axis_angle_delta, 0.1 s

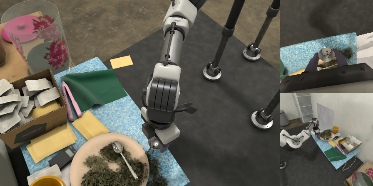R 692 118 72, 0 0 -100, 0 100 0, 50. Camera 902 362 737, -31 -50 -81, -85 53 -1

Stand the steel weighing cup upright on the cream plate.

position: 2.7 -0.5 0.1; gripper: 4.0
